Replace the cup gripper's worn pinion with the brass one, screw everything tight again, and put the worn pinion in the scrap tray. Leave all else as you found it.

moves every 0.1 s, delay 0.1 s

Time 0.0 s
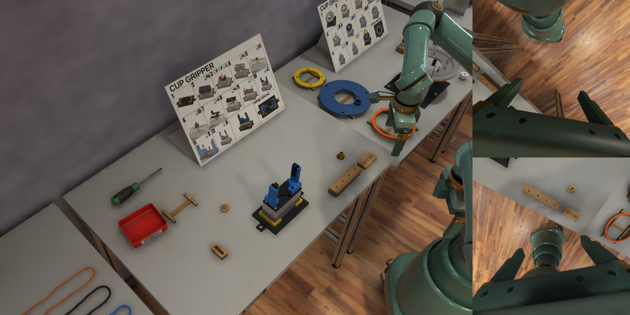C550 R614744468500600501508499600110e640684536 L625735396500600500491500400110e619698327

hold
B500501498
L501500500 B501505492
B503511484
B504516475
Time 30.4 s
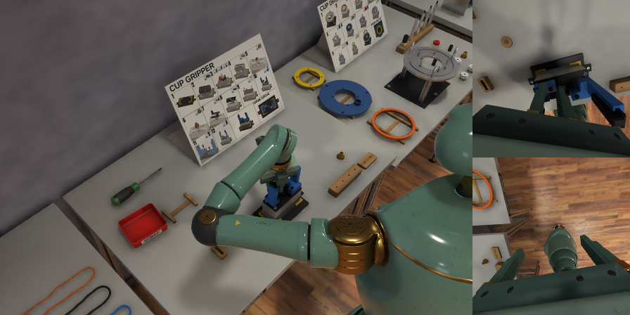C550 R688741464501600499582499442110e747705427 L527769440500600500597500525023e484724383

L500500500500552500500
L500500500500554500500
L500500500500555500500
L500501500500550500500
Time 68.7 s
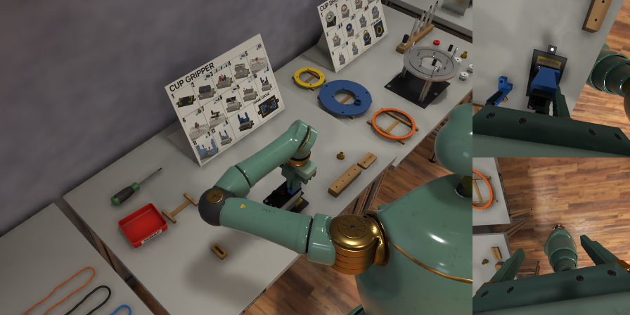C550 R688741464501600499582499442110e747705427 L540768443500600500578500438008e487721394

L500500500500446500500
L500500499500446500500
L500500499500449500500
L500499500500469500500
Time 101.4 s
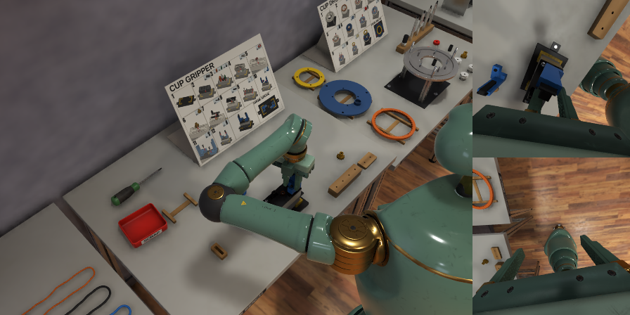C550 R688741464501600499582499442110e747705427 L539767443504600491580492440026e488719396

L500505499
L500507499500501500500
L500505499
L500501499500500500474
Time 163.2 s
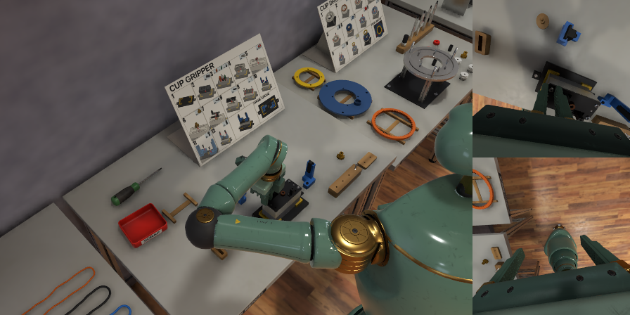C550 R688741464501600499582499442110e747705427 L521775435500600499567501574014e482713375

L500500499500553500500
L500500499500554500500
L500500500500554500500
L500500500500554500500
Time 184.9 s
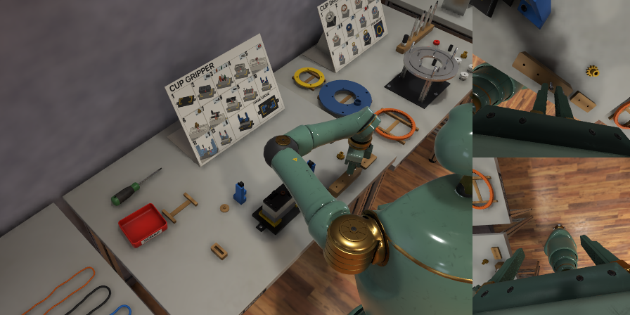C550 R688741464501600499582499442110e747705427 L592782471501600500536500593015e528720436

L496467498500509500500
L492470496500517500500
L486479494500529500500
L481488492501540500500
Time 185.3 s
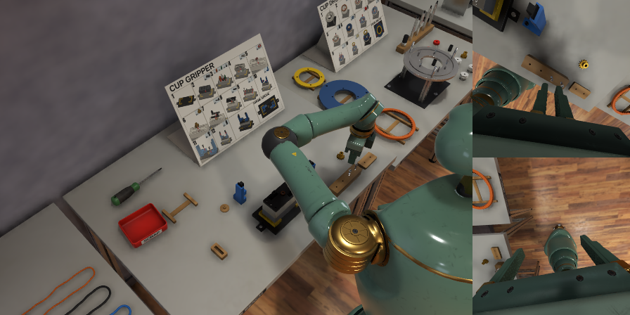C550 R688741464501600499582499442110e747705427 L590768471501600500548499587015e526711435

L478495491501546501500
L476498491500550501500
L476499492500551501500
L476500492500552500500
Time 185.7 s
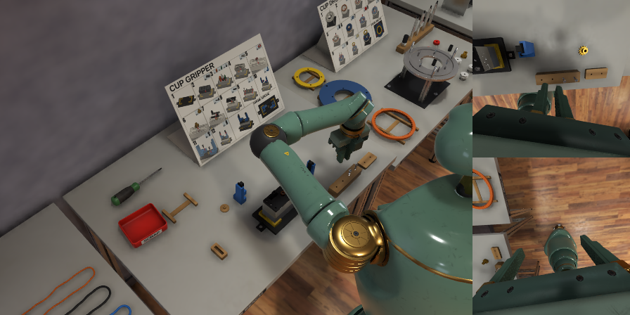C550 R688741464501600499582499442110e747705427 L580765467501600500593499537015e517704430

L475500491500552500500
L475499491500552501500
L476499491500552501500
L476499491500552500500
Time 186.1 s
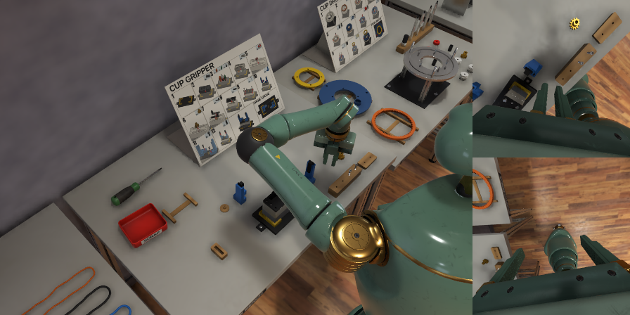C550 R688741464501600499582499442110e747705427 L569765463500600501591500459015e509700423

L475499492500551500500
L475499492500551501500
L475499492500553501500
L475500492500553500500
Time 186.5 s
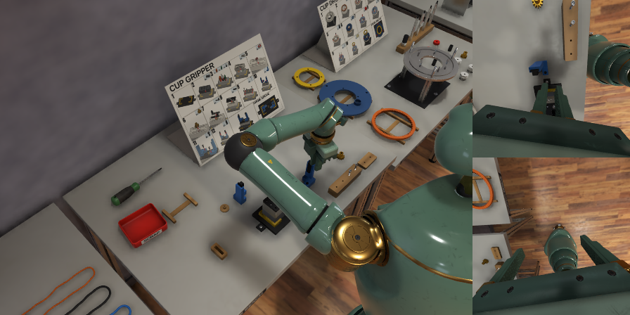C550 R688741464501600499582499442110e747705427 L557765460500600501534500406015e502697415

L475500491500551500500
L475500491500550501500
L479501493500543501500
L484501494500535501500
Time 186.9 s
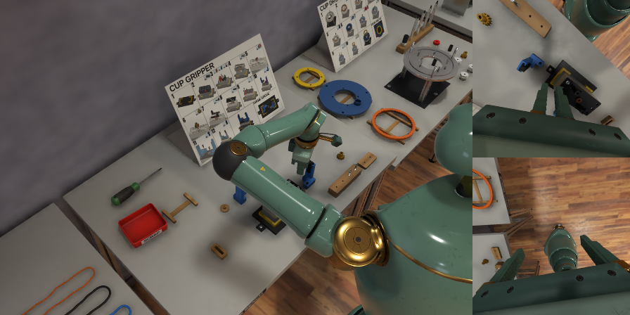C550 R688741464501600499582499442110e747705427 L546765456501600501455501410015e496694407

L486501494500533501500
L486502495499530501500
L491506497499518500500
L498510498500506500500
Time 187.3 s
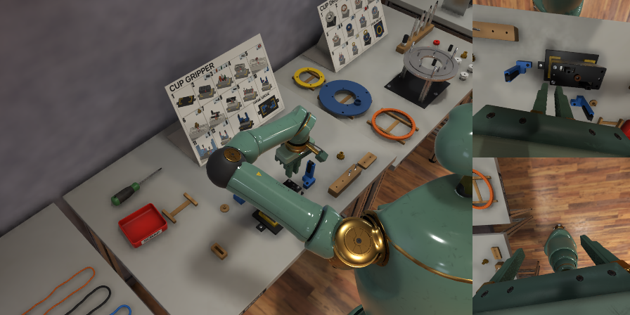C550 R688741464501600499582499442110e747705427 L539766454500600501417500444015e493694401

L501510499
L501508499
L500505500
L500501500
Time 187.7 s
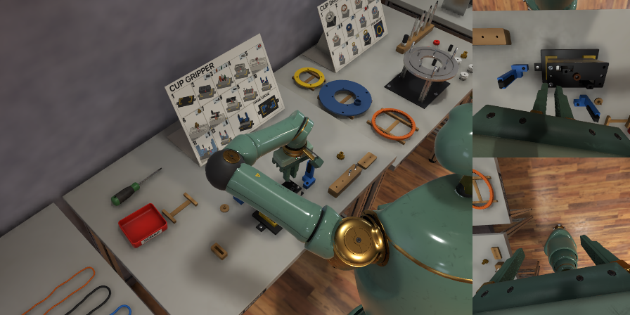C550 R688741464501600499582499442110e747705427 L539770454500600500414500449015e493696402

hold
hold
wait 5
L501502499
L501504499
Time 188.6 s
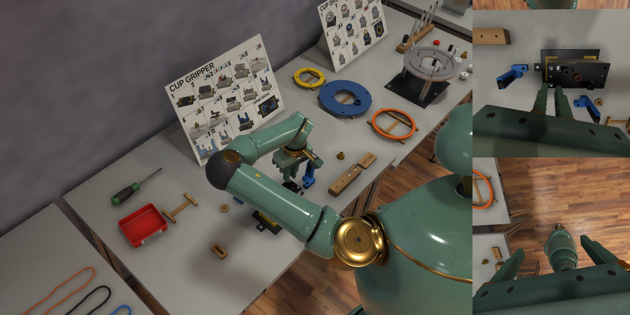C550 R688741464501600499582499442110e747705427 L539771454500600501414500448015e493696402

L501506499
L501508499
L501506500
L501504500
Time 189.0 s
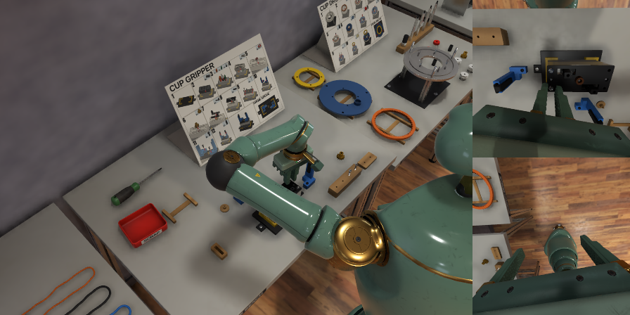C550 R688741464501600499582499442110e747705427 L539774454500600500414500448015e493697403

hold
hold
hold
L500499500500496500485
L500500500500477500500e500499500
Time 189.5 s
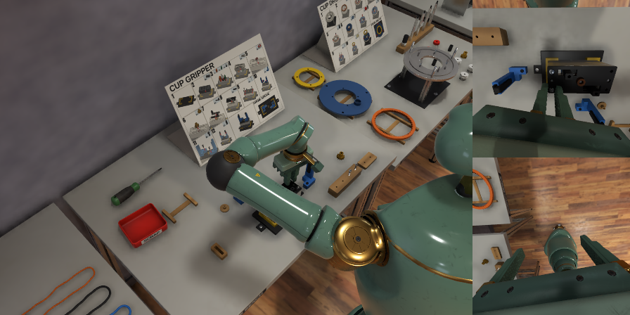C550 R688741464501600499582499442110e747705427 L539775454500600500414500448015e493698403

L500500500500457500500
L501500500500448500500
L500501500500447500500
L500501499500446500500
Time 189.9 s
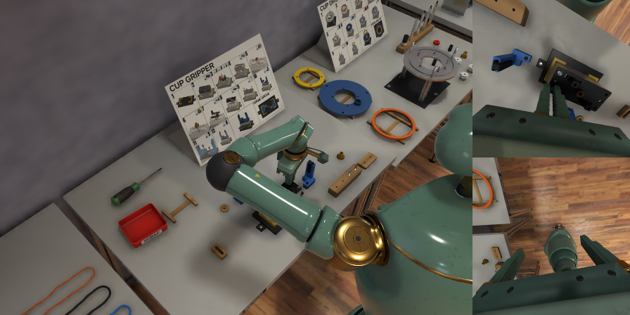C550 R688741464501600499582499442110e747705427 L539775454500600500454500411008e493699403

L500501499501446500500
L500501499501446499500
L500501499500446499500
L500501499500446500500
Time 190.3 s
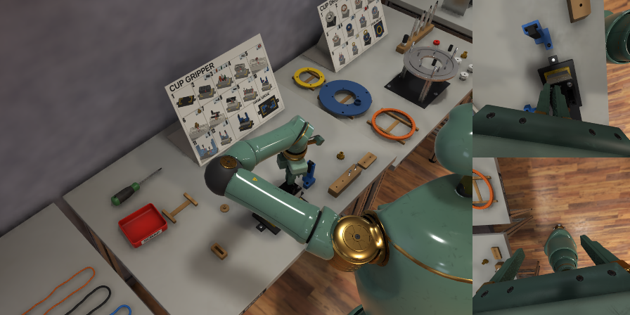C550 R688741464501600499582499442110e747705427 L539775453500600501535501406008e491703402

L500501499500445500500e500505501
L500501499500446500500
L501501498500447500500
L501501498500447499500
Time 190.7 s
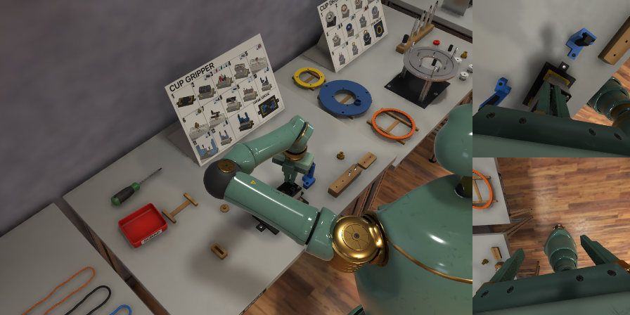C550 R688741464501600499582499442110e747705427 L540775453499600500593501463008e491705402

L501501499500447499500
L500501499499446499500
L500501499499446499500
L501501499500446500500
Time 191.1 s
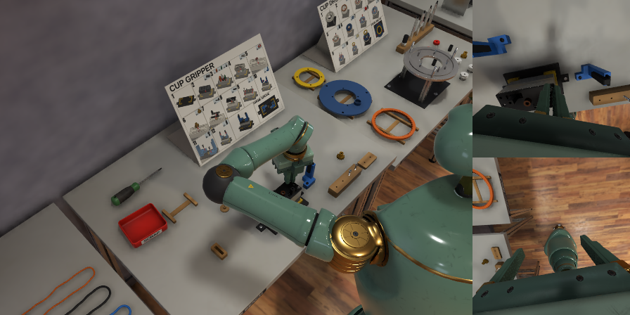C550 R688741464501600499582499442110e747705427 L540774454500600500590500544008e490709402

L501501499500447500500
L501501499500446499500e500507499
L501501499500446499500
L501501499500447500500
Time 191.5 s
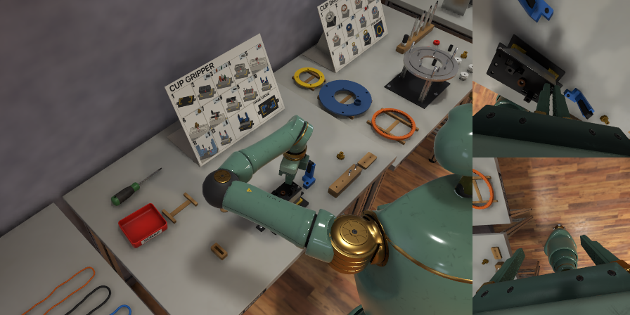C550 R688741464501600499582499442110e747705427 L540774454500600500528500596008e490713401

L501501499499450500500
L501501500499469499500
L501501500500490499500
hold
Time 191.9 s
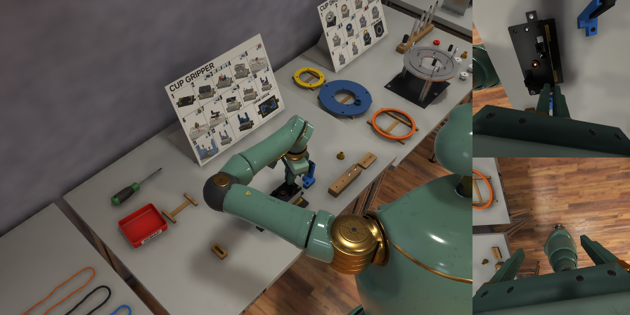C550 R688741464501600499582499442110e747705427 L540774454500600500462500592008e490716401

hold
L501501500500524500514
L501501500500547500506
L500501500500554500500
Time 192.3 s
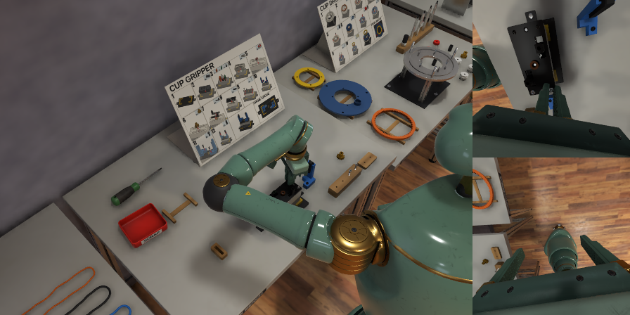C550 R688741464501600499582499442110e747705427 L540775454500600500474500597022e490716401

L500500499501555500500
L500500499501553500500e500488500
L499499500500553500500
L499499501500554500500
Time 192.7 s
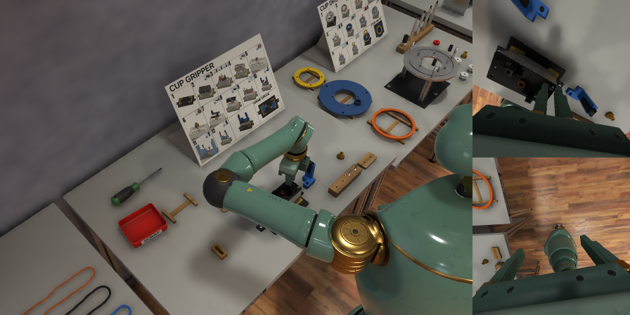C550 R688741464501600499582499442110e747705427 L541775453500600500553500585014e490712401

L500499500500553500500
L500499499500554500500
L500500499500554500500
L500500500500553500500
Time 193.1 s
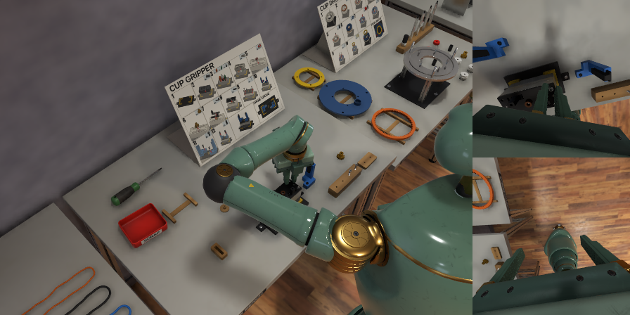C550 R688741464501600499582499442110e747705427 L540775453500600500599500516014e491708402

L500500500500554500500
L500499500501554500500
L501499500500554500500
L500499500500553500500e502489501
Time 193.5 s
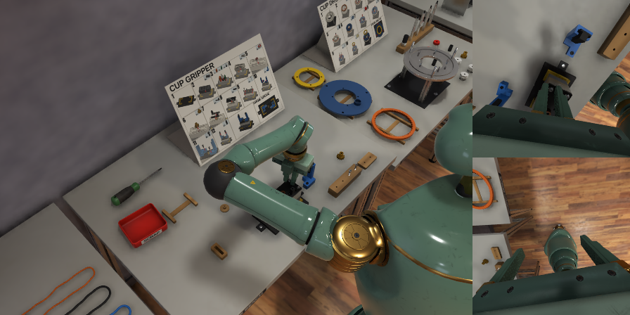C550 R688741464501600499582499442110e747705427 L540775453500600500579500438014e491705402

L500500500500553500500
L500500500500554500500
L500500499500553500500
L499500499500553500500
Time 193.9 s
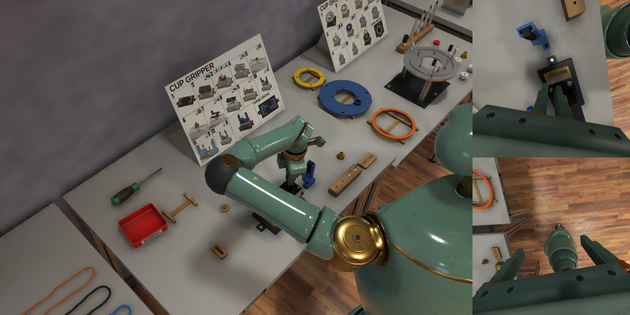C550 R688741464501600499582499442110e747705427 L539775454500600500508500400014e492701403

L499500500500553500500
L500500500500554500500
L500500499500550500500
L500500500500531500500
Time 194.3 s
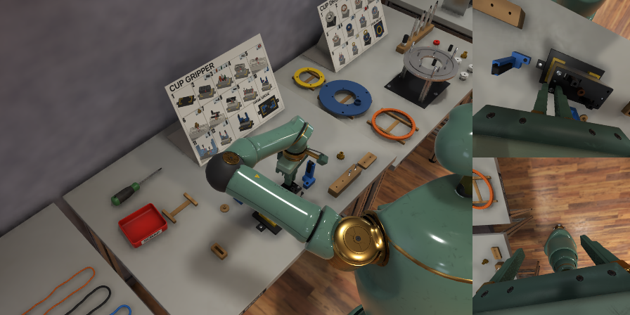C550 R688741464501600499582499442110e747705427 L539775454500600501432501427013e493699403

L500500500500506500487
L499500500500478500500
L500500500500456500500
L500500500500448500500e499504500
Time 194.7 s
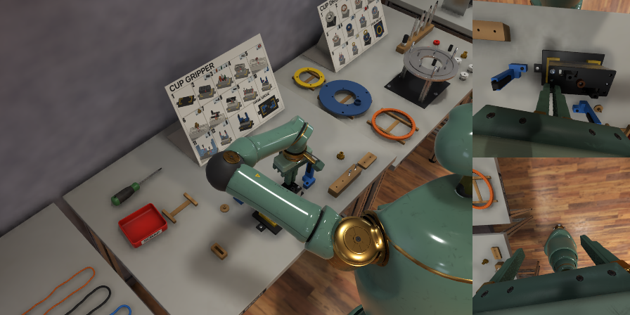C550 R688741464501600499582499442110e747705427 L539775454500600501423501436008e493698403

L500500500500446500500
L500500499500446500500
L500500499500446500500
L500500499500446500500
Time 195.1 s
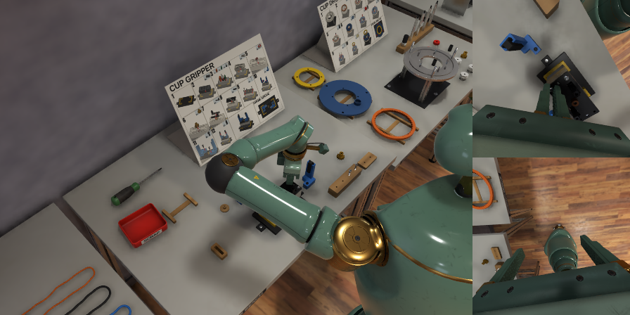C550 R688741464501600499582499442110e747705427 L539775454500600500495500400008e492701403

L500500499500446500500
L500500499500447500500
L500500499500446500500
L500500499500446500500e499506499
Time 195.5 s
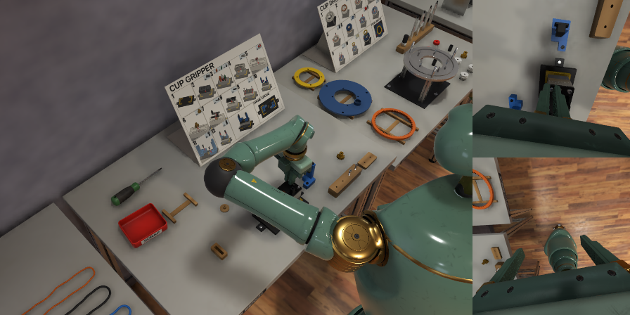C550 R688741464501600499582499442110e747705427 L540775453499600500570500429008e491704402

L500500499500446500500
L500500499500447500500
L500500499500446500500
L501500499500447500500
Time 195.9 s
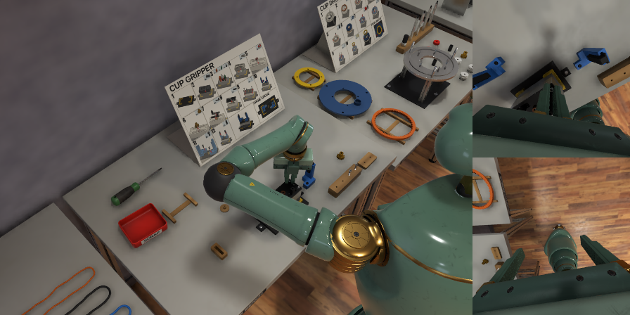C550 R688741464501600499582499442110e747705427 L540775453500600500600500504008e491708402

L501500499500446500500e499506499
L501500499500446500500
L501500499500446500500
L501500499500446499500
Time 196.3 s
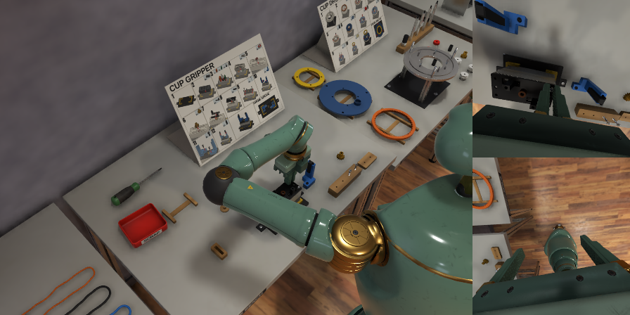C550 R688741464501600499582499442110e747705427 L540775454500600500565500576008e490711402

L501500499500446499500
L501500499500447500500
L501500499500450500500
L501500499500469500500
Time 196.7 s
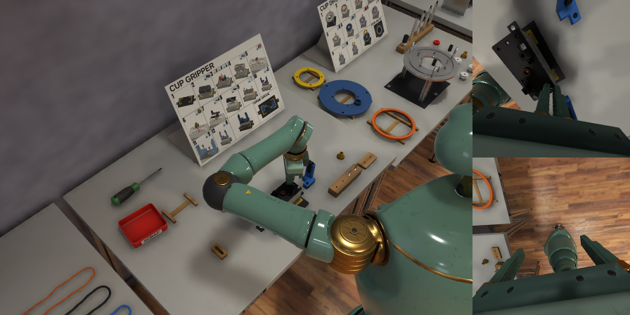C550 R688741464501600499582499442110e747705427 L540775454500600500487500599008e490715401

hold
hold
hold
L501500500500523499515e500493501
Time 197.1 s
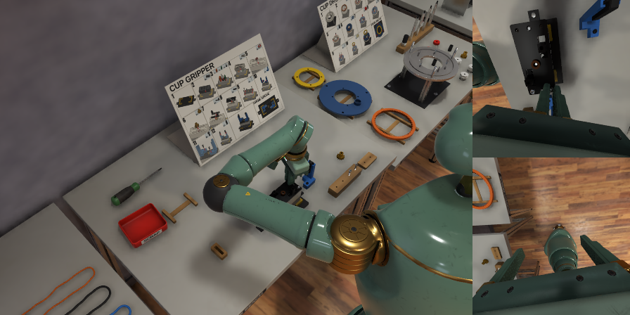C550 R688741464501600499582499442110e747705427 L540775454500600500461500592008e490717401

L501500500500546500506
L500500500500554500500
L500500499500555500500
L499500499500553500500
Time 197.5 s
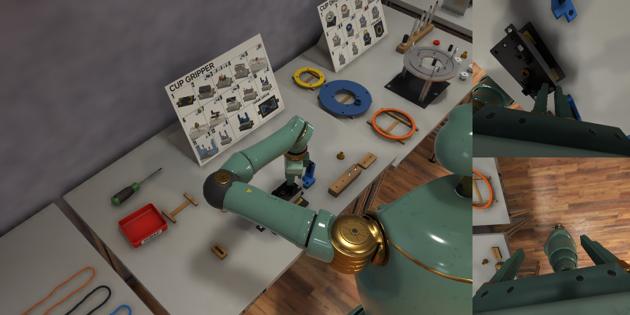C550 R688741464501600499582499442110e747705427 L540775454500600500516500599014e490714401

L499500500500554500500
L499500500500554500500
L500500500500553500500
L500500500500554500500e502489502
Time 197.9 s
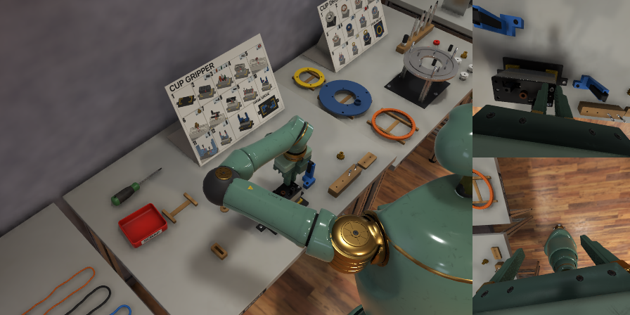C550 R688741464501600499582499442110e747705427 L540775453500600500583500555014e490710401

L500499500500554500500
L500499500500553500500
L500500500500553500500
L500500500500554499500
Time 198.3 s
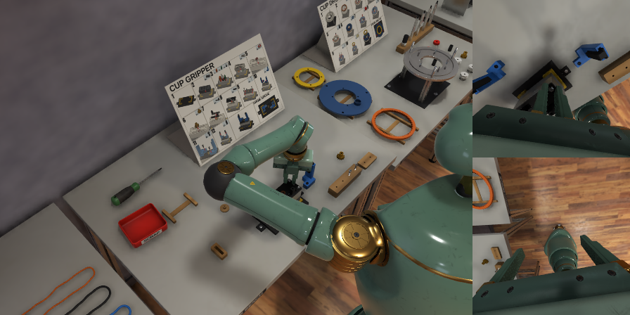C550 R688741464501600499582499442110e747705427 L540775453499600500597501476014e491706402

L500500499500554500500
L500500500501554500500
L500500499500553500500
L499500499500553500500
